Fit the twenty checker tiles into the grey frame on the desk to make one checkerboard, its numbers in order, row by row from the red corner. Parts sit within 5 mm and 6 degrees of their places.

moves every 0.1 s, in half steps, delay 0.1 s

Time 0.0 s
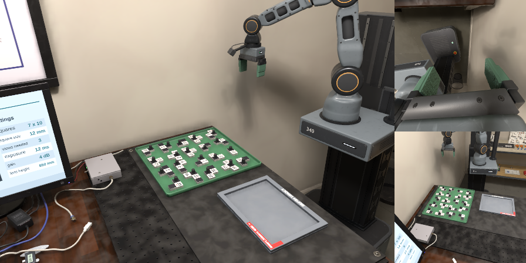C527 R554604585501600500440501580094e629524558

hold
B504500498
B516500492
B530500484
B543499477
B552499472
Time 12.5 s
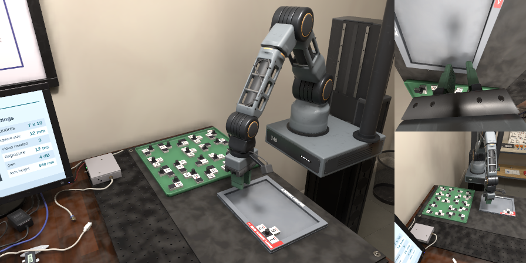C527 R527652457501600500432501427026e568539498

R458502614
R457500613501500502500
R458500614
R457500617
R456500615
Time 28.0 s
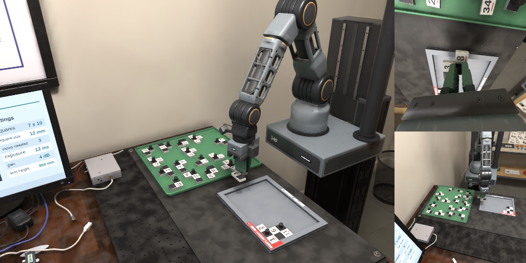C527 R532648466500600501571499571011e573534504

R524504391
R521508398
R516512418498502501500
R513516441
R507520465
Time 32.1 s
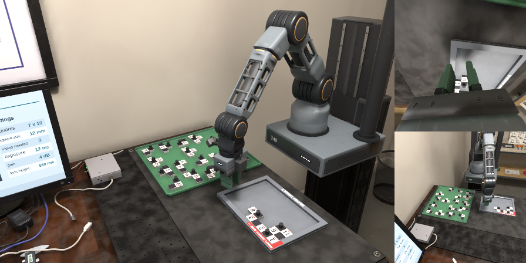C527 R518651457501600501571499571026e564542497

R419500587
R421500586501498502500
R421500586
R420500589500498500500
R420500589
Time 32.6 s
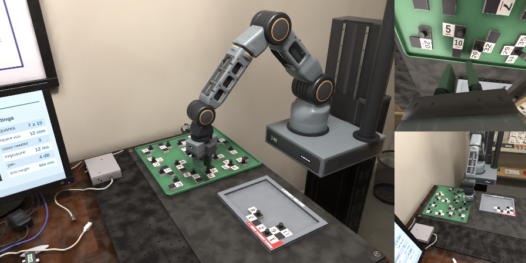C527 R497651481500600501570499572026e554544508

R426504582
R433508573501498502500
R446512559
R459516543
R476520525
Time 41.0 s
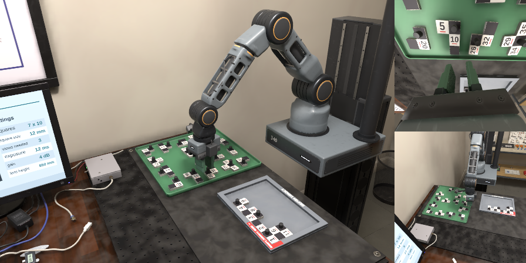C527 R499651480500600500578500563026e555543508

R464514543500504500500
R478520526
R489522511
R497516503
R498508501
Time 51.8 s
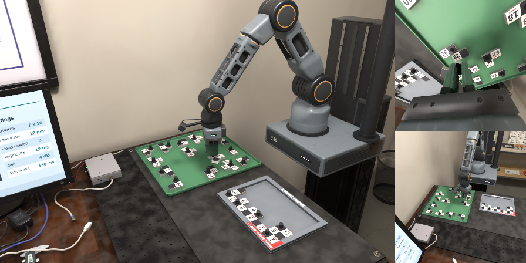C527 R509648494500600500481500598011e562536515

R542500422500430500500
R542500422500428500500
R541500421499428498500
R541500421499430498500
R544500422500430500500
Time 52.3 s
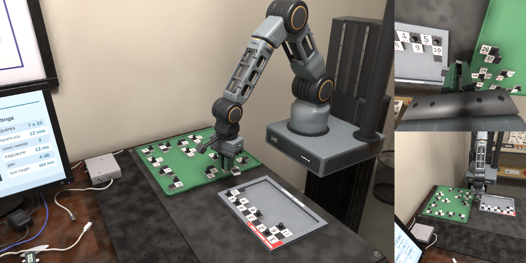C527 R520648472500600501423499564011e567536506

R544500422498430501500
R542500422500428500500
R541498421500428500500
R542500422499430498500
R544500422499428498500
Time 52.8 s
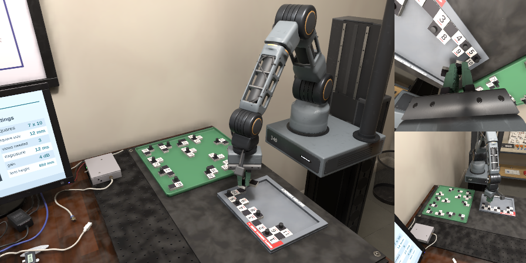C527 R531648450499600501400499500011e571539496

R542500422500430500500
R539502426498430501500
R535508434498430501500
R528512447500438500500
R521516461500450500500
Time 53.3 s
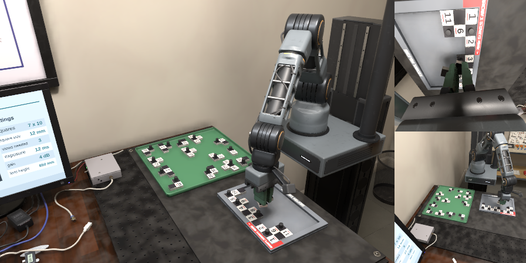C527 R541649429500600500422500437011e575544485

R512520478500468500500
R506524489500484500500
R500530496
R500536500
R500528500
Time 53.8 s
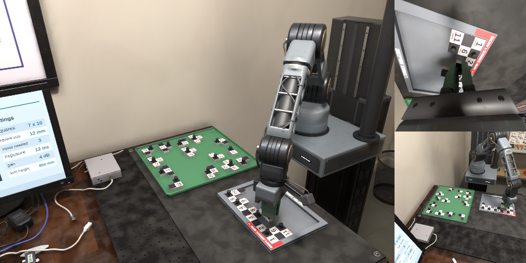C527 R545655423500600501442500418011e575550479

R500512500
hold
hold
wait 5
R499504503499496498500
R499508503499492498500
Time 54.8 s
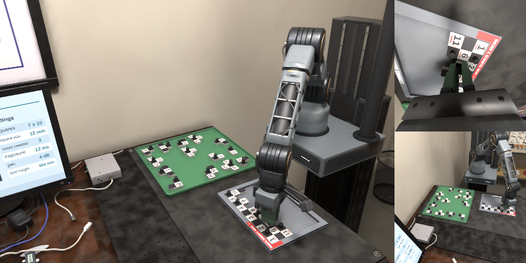C527 R545659423500600500442500419011e574552478

R498510501
R500512500
R498512501
R497510499500500500514
R497506499500500500508
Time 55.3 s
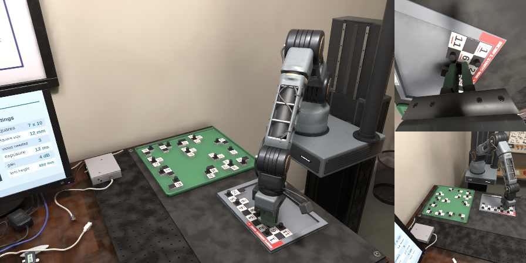C527 R544662423501600500445501417011e573553477

hold
hold
hold
hold
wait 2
R500486500
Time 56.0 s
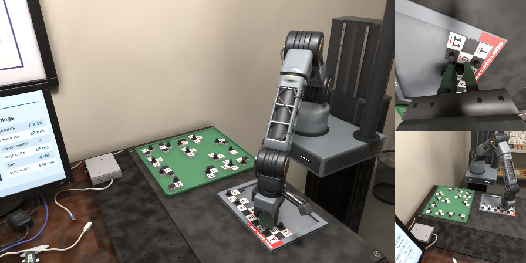C527 R544663423501600500445501417019e573554477

R500474500
R501472502
R499476503500502500507
R489476509500512500500
R473472520500526500500
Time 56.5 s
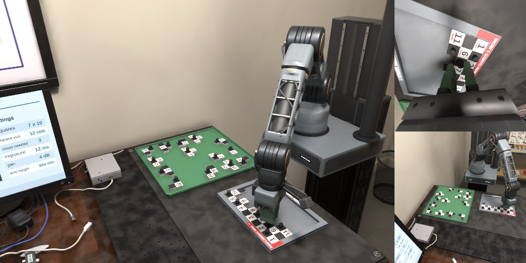C527 R544657423501600500444500417019e574551479

R455476538500546500500
R439482551500560500500
R424490562502564499500
R414494570502566499500
R409498574500566500500
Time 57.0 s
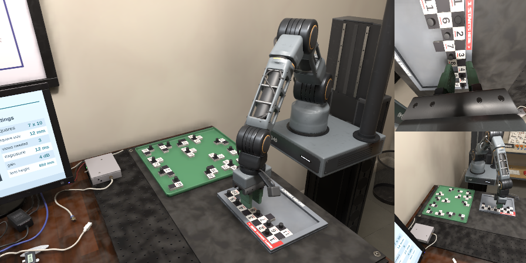C527 R531652434501600500414501449026e569547486

R411500573500566500500
R411500573501566502500
R409500574501564502500
R409500574500566500500
R409500574500566500500
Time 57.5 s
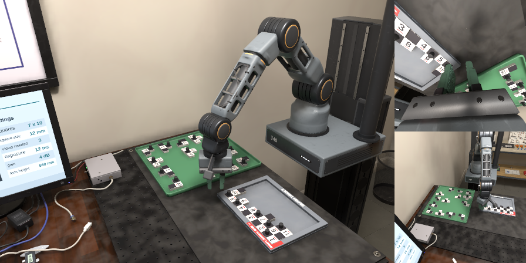C527 R506651455500600500400500510026e558547496

R411500573501566502500
R411498573501566502500
R411500573500564500500
R410500571500564500500
R415504567500566500500
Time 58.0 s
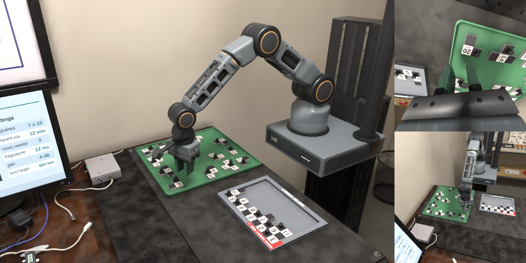C527 R482651476500600500426500567026e546553506

R424508562500566500500
R439512551501558502500
R455516538501546502500
R473520520501528502500
R487522510500514500500
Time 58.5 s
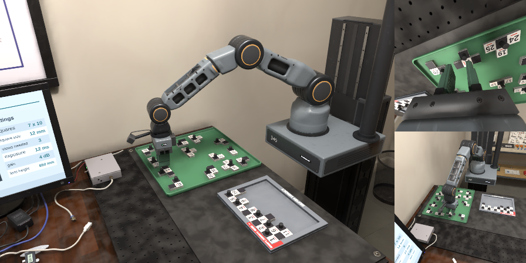C527 R463655493500600500476500597026e535565513

R496516502
R500508500
R500504500
hold
R500500500
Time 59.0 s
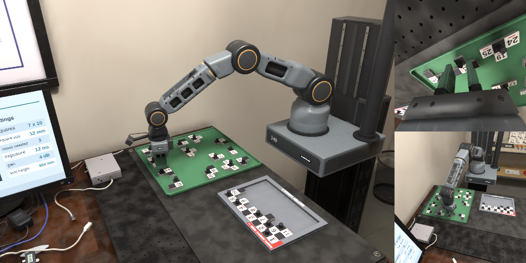C527 R462658493500600500480500598026e534567513

hold
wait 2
R500512500
R499526498500500500474
R499526498
R500518500
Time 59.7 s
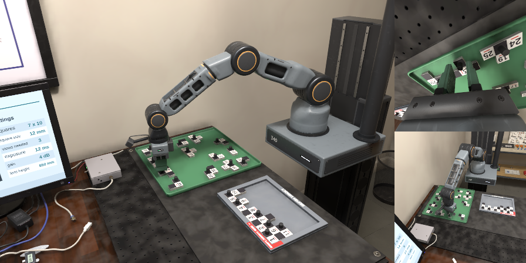C527 R462661493500600500479500598026e533569512

R500510500
R500504500
hold
hold
R500488500
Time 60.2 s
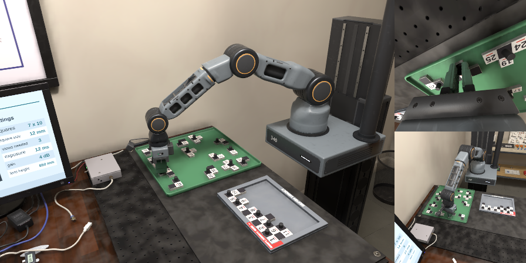C527 R462663493500600500479500598011e533570512

R500472500
R500456500
R504450498500498500500
R514456492500490500500
R528466484500480500500
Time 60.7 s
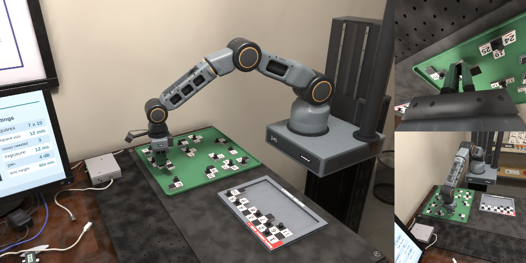C527 R463653493500600500478500597011e535565513

R548476470500468500500
R567484457500458500500
R583490449500454500500
R593494442502452499500
R599496440502452499500
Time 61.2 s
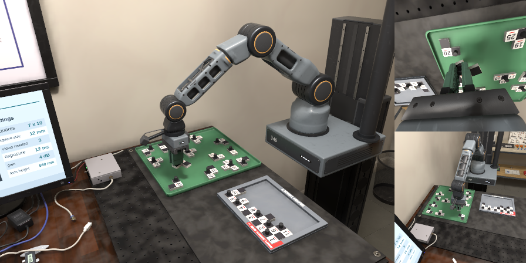C527 R480648482499600500445500584011e545553509

R599498440499452498500
R599500440499452498500
R597500441500454500500
R598500438500452500500
R598500438499452498500
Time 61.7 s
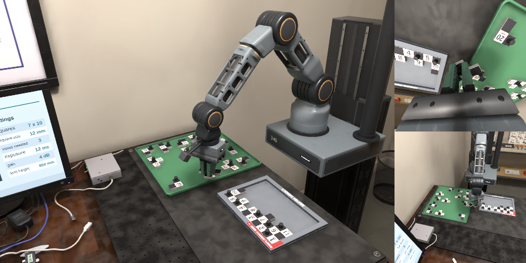C527 R506648464499600500414499550011e558543502

R599500440499452498500
R597500441500452500500
R589504444500454500500
R582508447499454498500
R566512460499458498500
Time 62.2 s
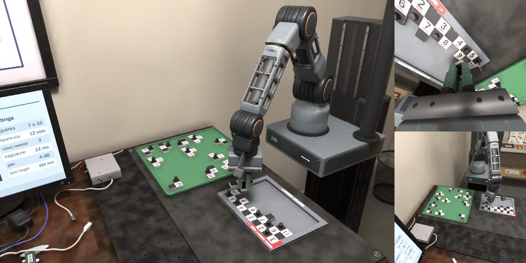C527 R534649446500600500400500502011e572539494

R549516471500466500500
R527520482500480500500
R513524490500490500500
R505532496
R499536498
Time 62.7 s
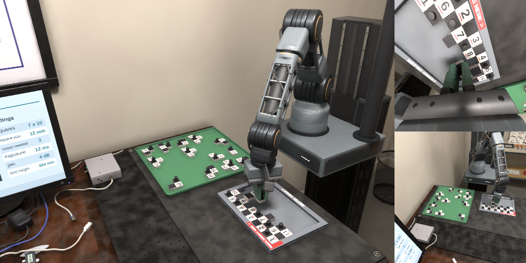C527 R542654442500600500401500484011e574541490

R498526501
R498514501
R500504500
hold
hold
hold
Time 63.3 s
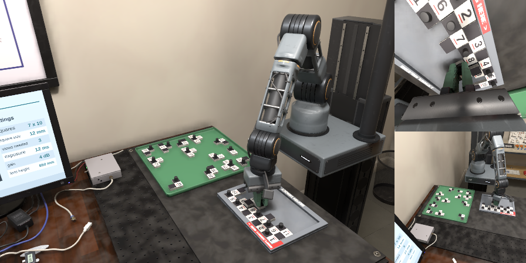C527 R542659441500600500401500484011e572544487

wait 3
R500500500501500497500
R500502500
R500508500
R500512500
R498512501
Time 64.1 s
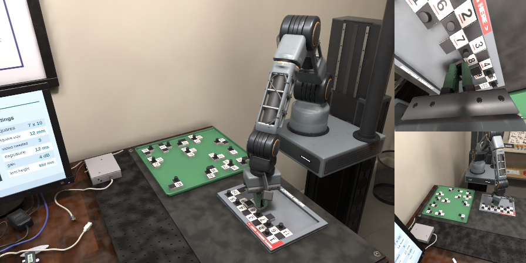C527 R542660441501600500401501484011e572545487

R498510501500500500515
R498506501500500500508
hold
hold
hold
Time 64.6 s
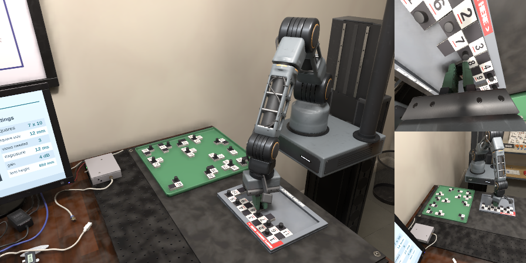C527 R541662442501600500401501484018e571546486

hold
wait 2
R501486502
R501474502
R500472500
R499478503500502500508
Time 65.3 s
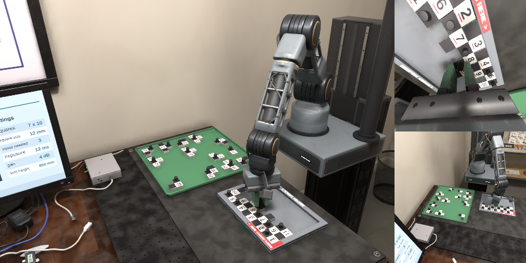C527 R541659442501600500401501484019e572544487

R495476515500504500500
R491472532500506500500
R485476554500510500500
R477484576500514500500
R472490596500516500500
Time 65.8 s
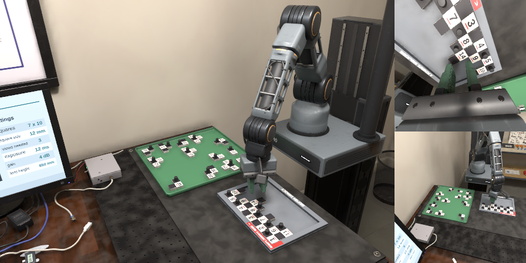C527 R539652451501600500400501491027e574539494

R471494609500516500500
R471498614500516500500
R468500612503516501500
R466502613503516501500
R469502614503514501500
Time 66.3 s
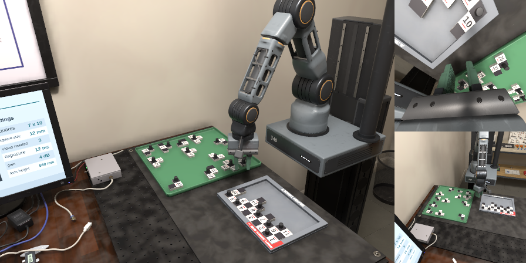C527 R532651481501600500400501506027e572532509

R469500614501514502500
R468500612500516500500
R468500612502516499500
R467500615503516501500
R467500615503516501500
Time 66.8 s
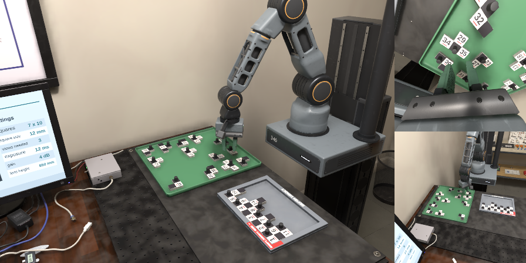C527 R523651515501600499402501522027e569530525

R468502612503516501500
R470506607503516501500
R474508599503516501500
R478512578503514501500
R482516557500510500500
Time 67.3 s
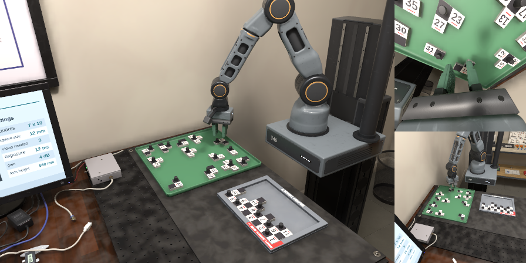C527 R517652540500600500406500535027e566532535

R488520535500506500500
R494522518
R498516505503502501500
R498508501
R500504500
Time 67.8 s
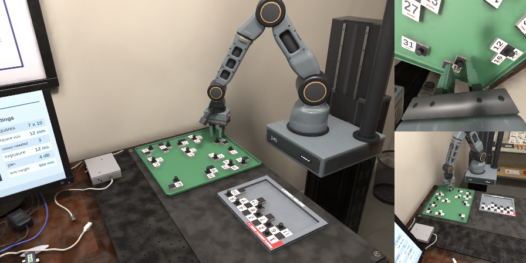C527 R515657547500600500408500539027e561535539

hold
hold
hold
R499514498
R499526498500500500473
R498526501
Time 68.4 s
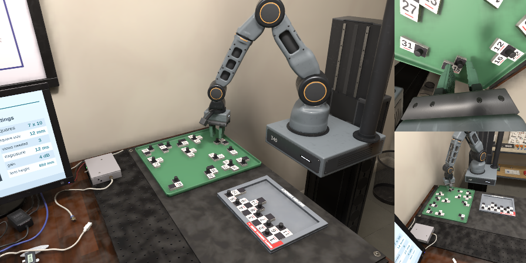C527 R515659547500600500408500539027e559536539

R500518500
R500510500
hold
hold
hold
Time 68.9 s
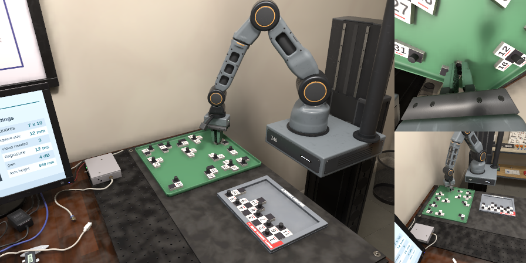C527 R515663547500600500408500539011e556538540

R500488500
R500474500
R502460499
R501452497
R503456486
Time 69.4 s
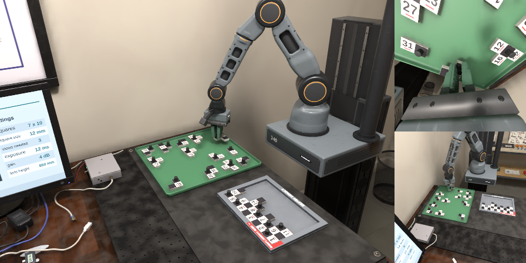C527 R515656547500600500408499539011e560535539

R505466470
R510476444499502498500
R511484422
R515490405498502501500
R519494393498502501500
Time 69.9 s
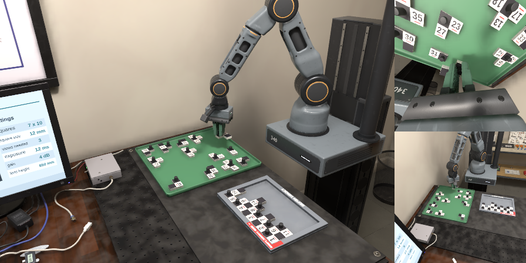C527 R517649533500600501409500541011e568531533

R518498387
R518500385497504499500
R518500385
R518500387
R518502387500502500500
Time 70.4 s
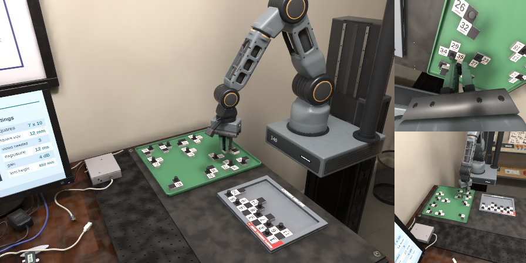C527 R521648502500600500410500543011e570530521

R518502387497504499500
R518500387497504499500
R518500387
R517504394
R515508405497502499500
